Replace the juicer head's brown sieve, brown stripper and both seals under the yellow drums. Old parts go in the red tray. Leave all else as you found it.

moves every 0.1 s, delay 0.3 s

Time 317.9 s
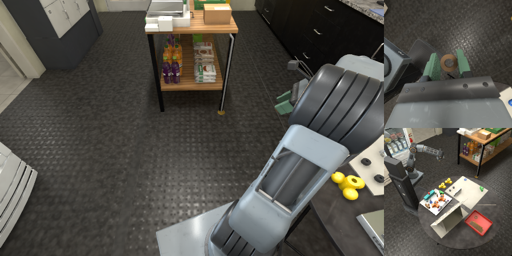C549 R578606372444578527543500590036e553540299 E480549

hold
hold
B503500498
B507500495
B512500491
B516500486
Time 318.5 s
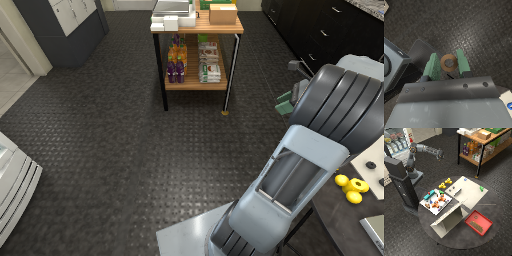C549 R578606371444578527543500590036e553540299 E480549

B521500482
B525499479
B530499476
B534499474
B538499472
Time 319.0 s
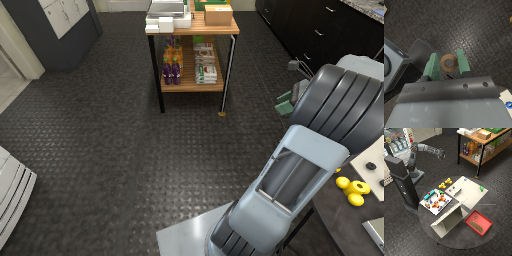C549 R578606371444578527543500590036e553540299 E480549

B542499468
R501500500 B546499465
B550498461
B553498458
B556498456
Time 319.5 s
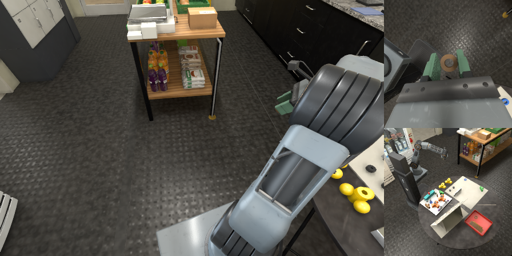C549 R578606371444578527543500590036e553540299 E480549

B559498455
B562497451
B565497449
B568497448
B570496447
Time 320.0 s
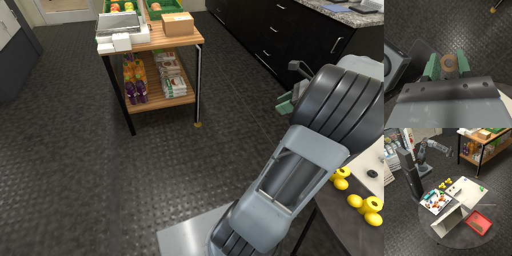C549 R579606371444578527543500590036e553540299 E480549

B571496444
B573496444
B575496444
B576496442
B576495441
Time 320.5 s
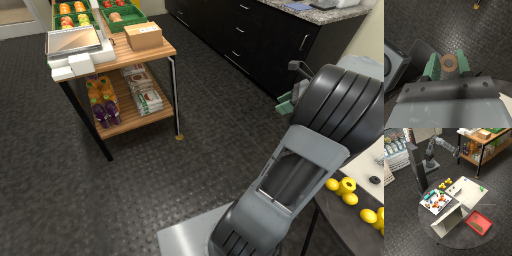C549 R579606371444578527543500590036e553540299 E480549

B577495440
B578495441
B578496442
B577495441
B577495441
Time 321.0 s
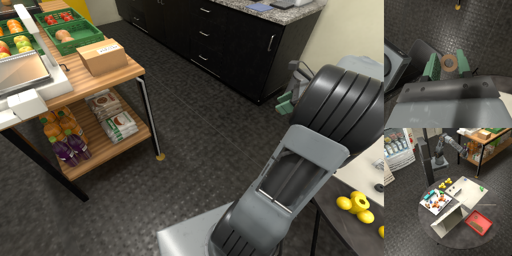C549 R579606371444578527543500590036e553540299 E480549

B576495442
B575496444
B574496444
B573496445
B570496445
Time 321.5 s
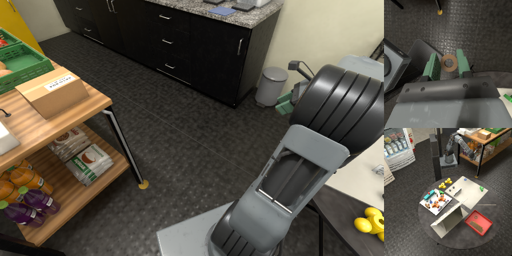C549 R579606371444578527543500590036e553540299 E480549

B568496447
B566496450
B564497453
B561497455
B558497457
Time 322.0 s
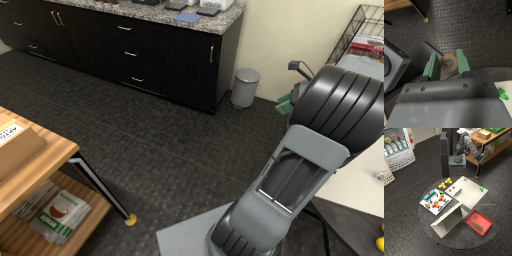C549 R579606371444578527543500590036e553540299 E480549

B554497458
B551498463
B548498466
B544498469
B540498471
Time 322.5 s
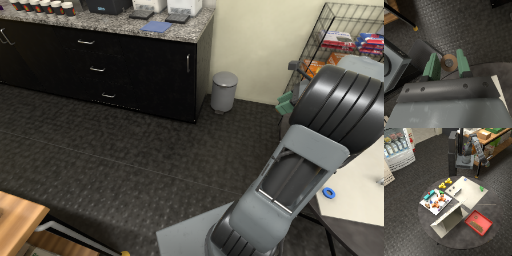C549 R579606371444578527543500590036e553540299 E480549

B536499476
B532499479
B527499482
R499500500 B523499485
R499500500 B519499490
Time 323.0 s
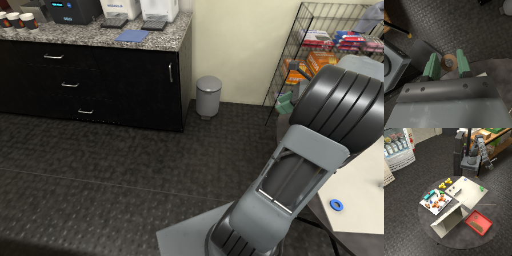C549 R579606371444578527543500590036e553540299 E480549

B515500492
B510500494
hold
hold
hold
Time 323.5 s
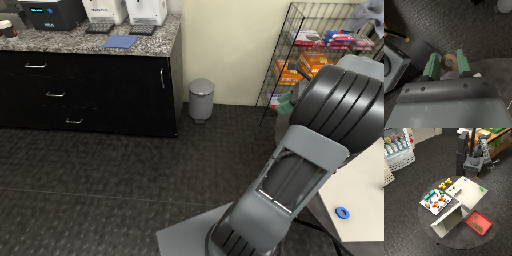C549 R578606371444578527543500590036e553540299 E480549

hold
hold
B500500500 E492499
E468495
E435489
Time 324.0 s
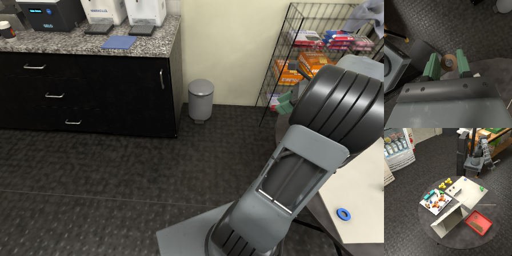C549 R578606371444578527543500590036e553540299 E480549

E406484
E391482
E398483
E424488
hold
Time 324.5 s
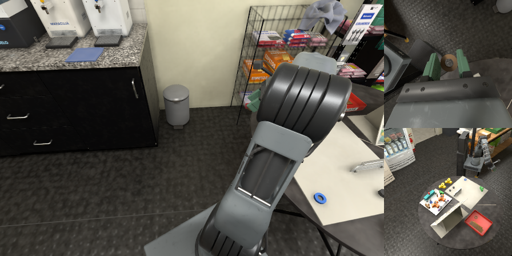C547 R548607384439578515523500597036e538541307 E468547

hold
hold
hold
hold
hold
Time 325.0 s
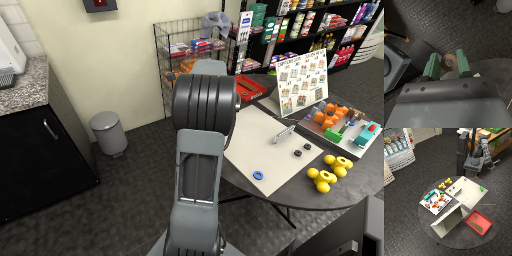C543 R489608389438578491486500599036e508542314 E446543

hold
B501500500
B505500497
B510500493
B515500490
B520500487
B526500484
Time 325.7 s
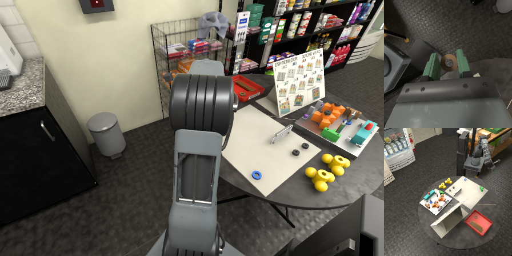C543 R487608389438578491485500599036e507542314 E446543

B531500480
B536499477
B540499473
B545499470
R500500500 B549499467
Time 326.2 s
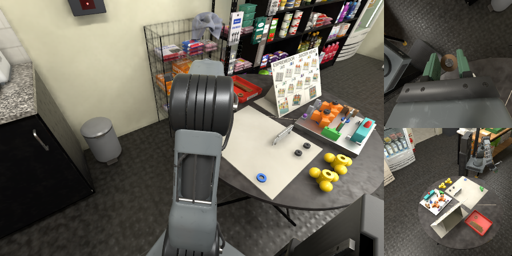C543 R488608389438578491485500599036e507542314 E446543

B553498463
B557498460
B561498458
R500500501 B564498456
B566497453
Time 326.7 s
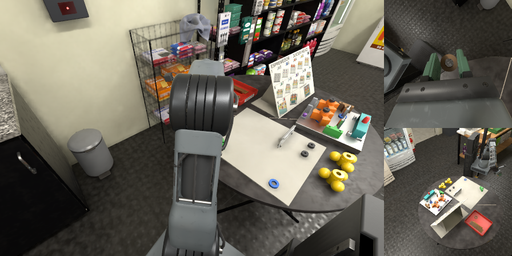C543 R488608389438578491485500599036e507542314 E446543

B569497451
B571497451
B573497451
B575496448
B576496447
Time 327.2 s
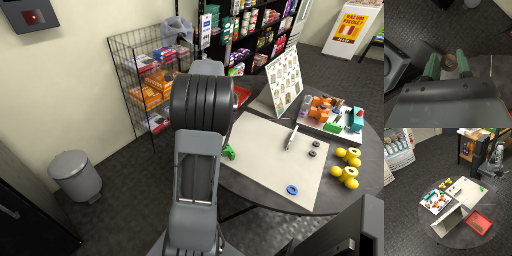C543 R488608389438578491485500599036e507542314 E446543

B576496447
B577496448
B577496447
B576496448
B575496449
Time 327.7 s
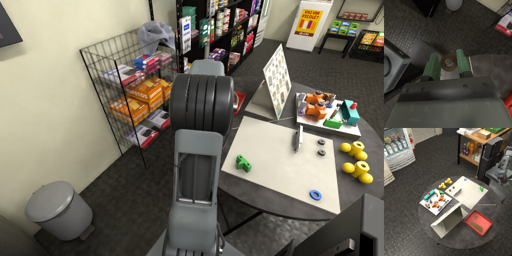C543 R488608389438578491485500599036e508542314 E446543

B574496450
B573496451
B571496452
B569497453
B566497456
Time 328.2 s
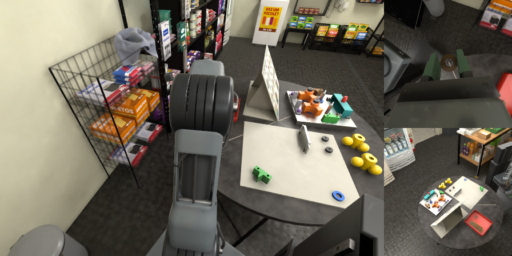C543 R488608389438578491485500599036e508542314 E446543

B563497457
B560497459
B557498462
B553498466
B548498468
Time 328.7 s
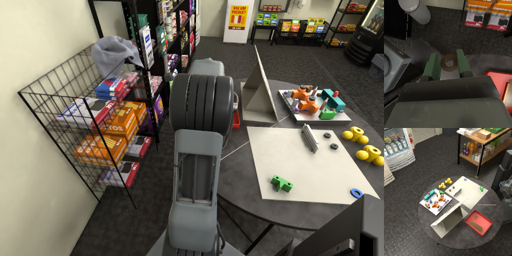C543 R488608389438578491485500599036e508542314 E446543

B544498471
B539499475
B535499479
B530499482
B525499485
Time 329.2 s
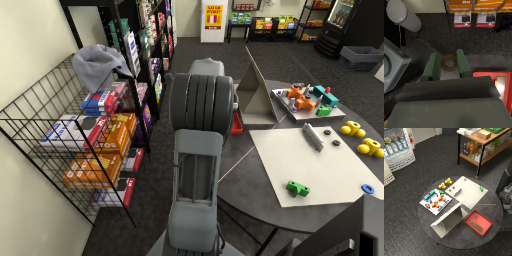C543 R488608389438578491485500599036e508542314 E446543

R499500499 B520499489
B515500492
R500500500 B509500495
hold
hold
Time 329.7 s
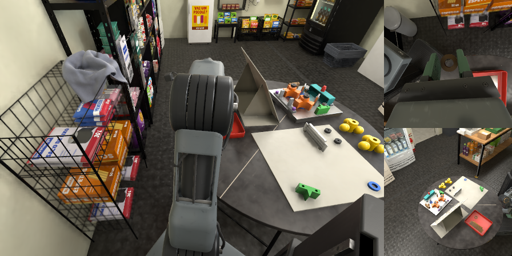C543 R488608389438578491485500599036e508542314 E446543

hold
hold
R505503505 B500500500
R511508512500501500500
R518515520500502500500
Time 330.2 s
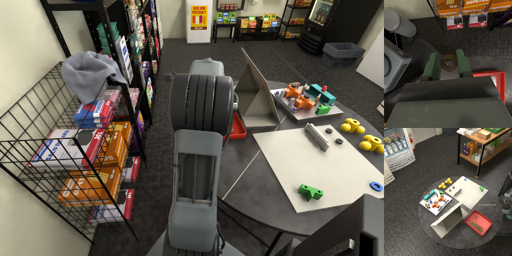C543 R488608389438578491485500599036e507542314 E446543

R523519525500503500500
R526521527500504500500
R527522527500504500500
R527522527500503500500
R527522527500503500500
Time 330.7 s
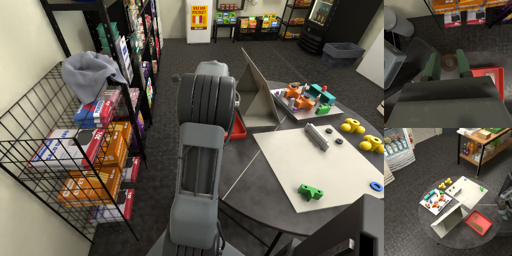C543 R495613396438578492487500599036e511546322 E446543

R527522527500504500500
R526521527501504499500
R525521526501503499500
R523521524500503500500
R519526520500503500500
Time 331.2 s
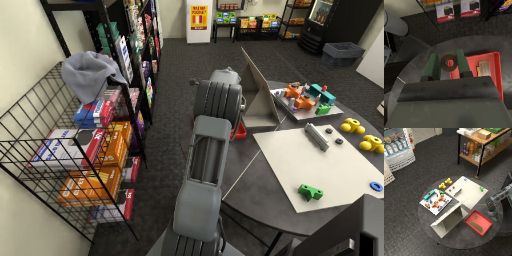C543 R509625410437578495493501600036e518558336 E446543

R514531514
R506536508
R502538503
R500537501
R500532500
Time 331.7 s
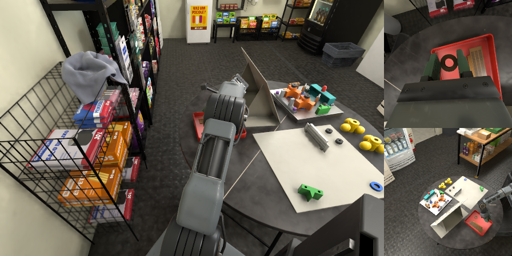C543 R520638421437578498498501600036e525573346 E446543

R500524500
R500517499
R500510499
R500505499
R500502500
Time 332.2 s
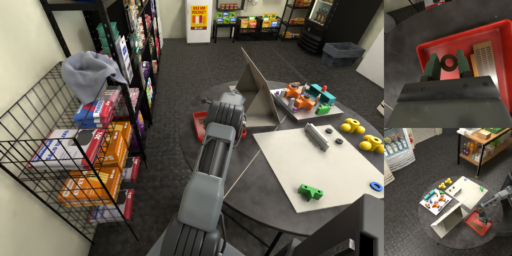C543 R521655422438578498498501600036e527582350 E446543

hold
hold
hold
R501501500
R501503500
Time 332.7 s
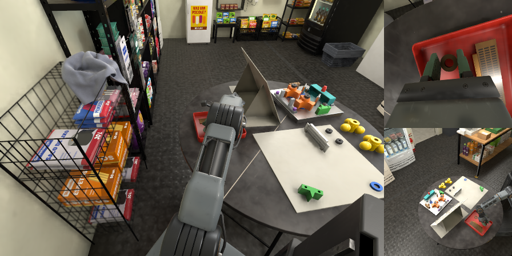C543 R521658422438578499498500600036e527583351 E446543

R501504500
R500504500
R499504500
R499505500
R499504500
R499502500
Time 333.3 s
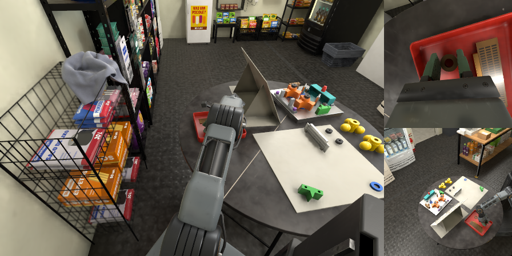C543 R521660422438578499498500600036e527584351 E446543

hold
R500501500
hold
hold
R500500499500500500514
R500500499500500500511
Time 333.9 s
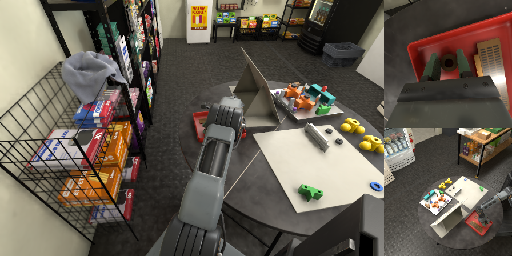C543 R521662422438578499498500600036e527585352 E446543

hold
hold
hold
hold
hold
hold
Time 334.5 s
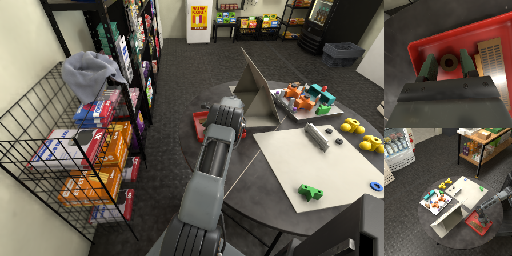C543 R521662422438578498498501600047e527584352 E446543

R500492501
R500483501
R499471499
R499464497
R498460496
R498462494
R494465488
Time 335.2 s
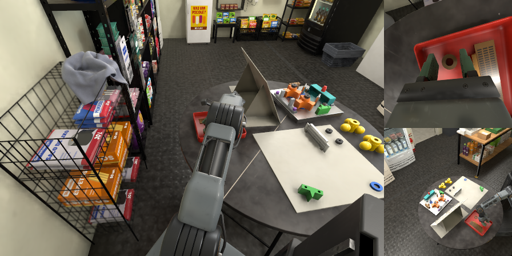C543 R521655422438578499498500600047e527581350 E446543

R491468481
R487473474500499500500
R485476471
R484477470500498500500
R484476470
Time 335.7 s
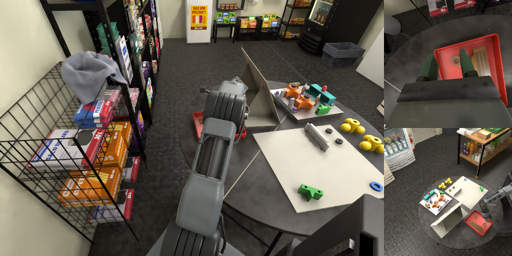C543 R518636417438578499498500600047e524567343 E446543

R484476470
R485477471499499500500
R487479474499498501500
R488482479
R490487484500499500500
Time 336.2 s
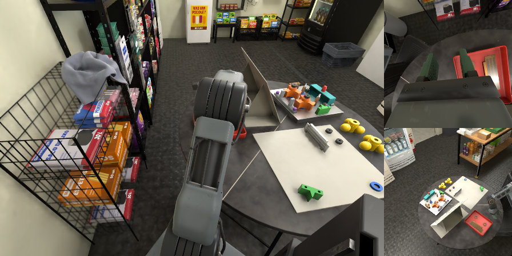C543 R510623401438578498497500600047e517551328 E446543

R492491487
R495493491
R498495495
hold
R500499500
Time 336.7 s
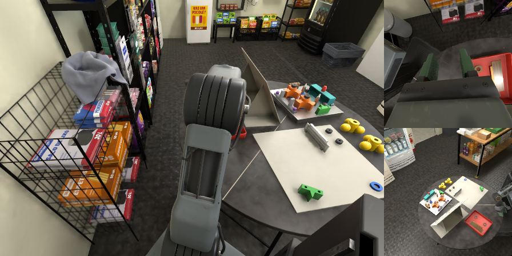C543 R504615391438578497495500600047e513544317 E446543

hold
hold
hold
B497500502
B492500506
B487500510
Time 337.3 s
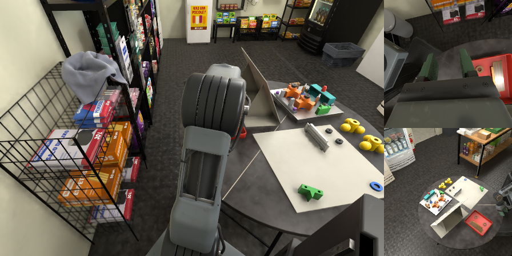C543 R503613389438578497495500600047e513543316 E446543

B481500514
B476500518
B470499522
R499500500 B465499526
B460499529
